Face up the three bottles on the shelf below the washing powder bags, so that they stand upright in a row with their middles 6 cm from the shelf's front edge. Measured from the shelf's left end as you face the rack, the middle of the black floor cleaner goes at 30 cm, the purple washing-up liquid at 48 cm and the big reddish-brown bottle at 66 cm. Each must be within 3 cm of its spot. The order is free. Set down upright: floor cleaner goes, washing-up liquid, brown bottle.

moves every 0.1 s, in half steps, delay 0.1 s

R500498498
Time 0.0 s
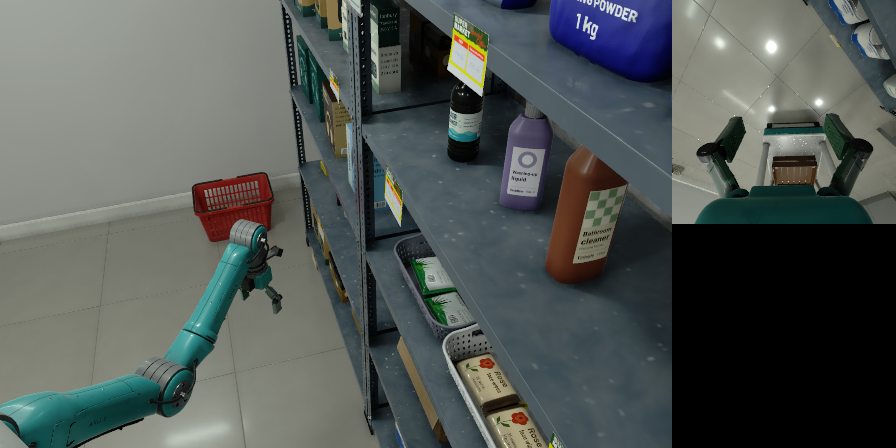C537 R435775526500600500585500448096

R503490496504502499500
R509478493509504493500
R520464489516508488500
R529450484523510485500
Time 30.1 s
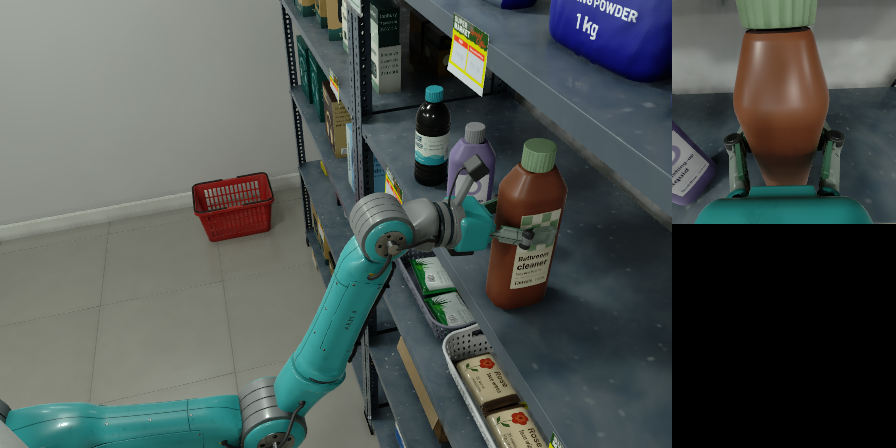C537 R564629414596518523523500403064

R496504499500500500532
hold
hold
hold
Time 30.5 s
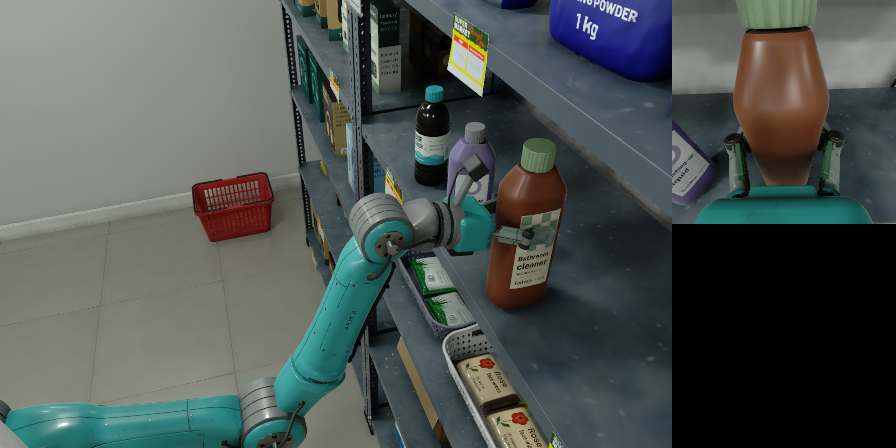C537 R564629414596518523523500403064

R496500499
hold
hold
hold
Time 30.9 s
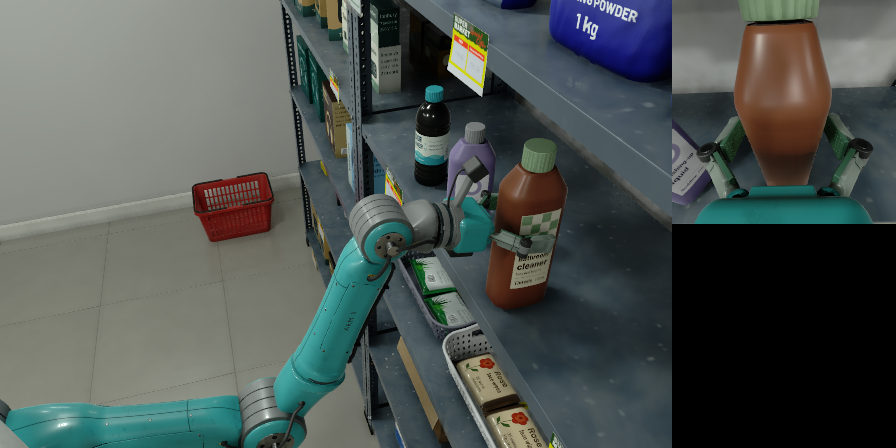C537 R564630415596518523523500403096

hold
hold
R481496495
R461496492
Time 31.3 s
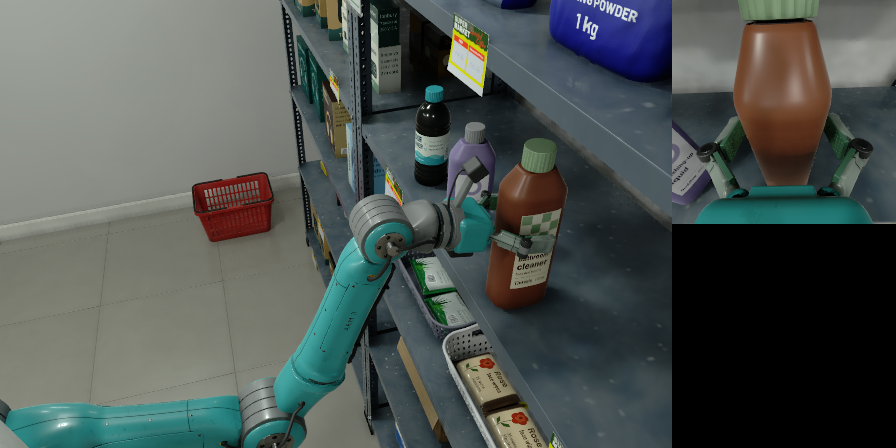C537 R564630414596518523523500403096

R437496486
R420498479
R410498478
R408496479
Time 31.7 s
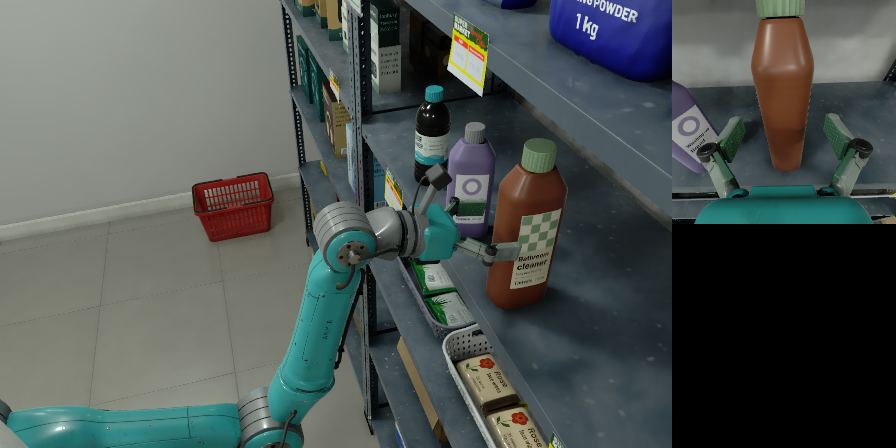C537 R549630411596517523523500403096

R408496479
R414498480
R434498483
R457498489
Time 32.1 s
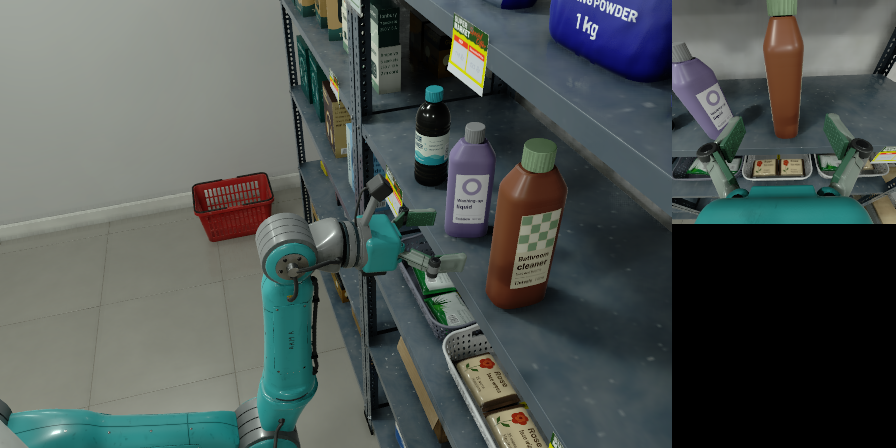C537 R531630407596517523523500403096

R479496493
hold
R496496497
hold
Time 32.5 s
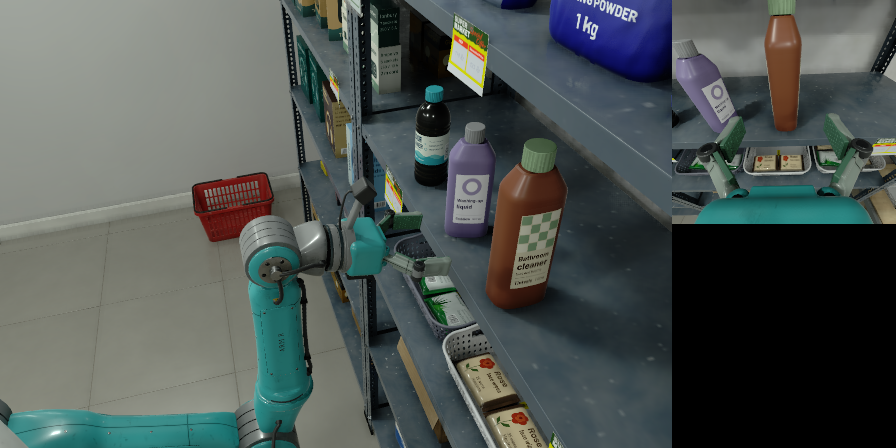C537 R527630406596518523523500403096

hold
hold
hold
hold
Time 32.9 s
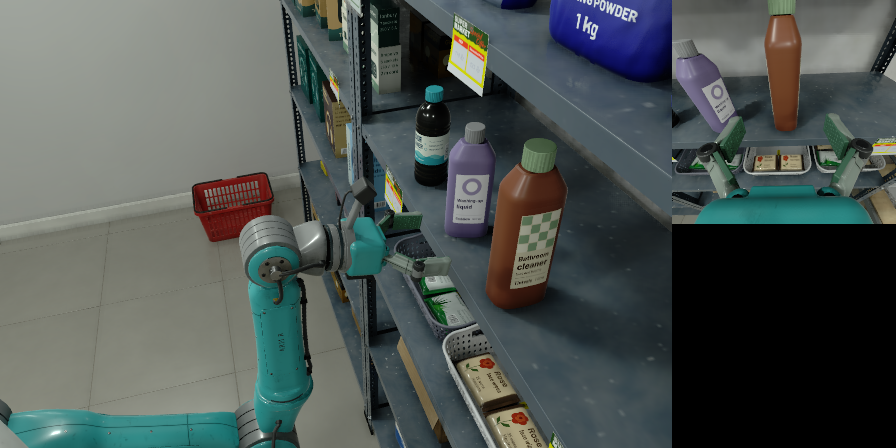C537 R527630406596518523523500403096

hold
hold
hold
hold
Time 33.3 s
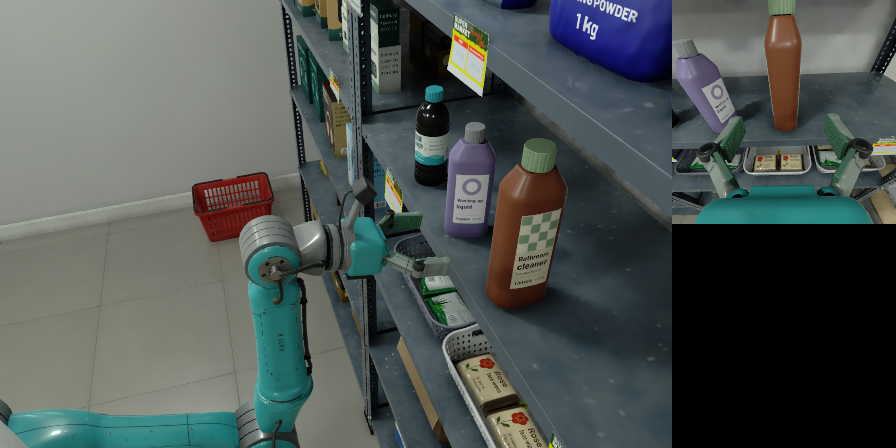C537 R527630406596518523523500403096

done
